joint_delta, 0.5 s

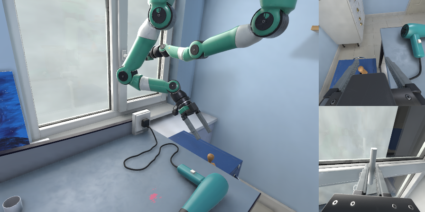R joints -59 60 31 -142 21 53, 333 466 437, 29 92 -26, -13 -23 -97, 17. L joints -89 -37 128 29 -48 -39, -84 -46 204, -35 -68 -64, -89 46 0, 80. Torso joints 276. Base. Camera -799 -34 587, 90 24 -37, 29 -95 8

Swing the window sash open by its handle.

R506466578467545536493 L501499500501501498500 B500500500
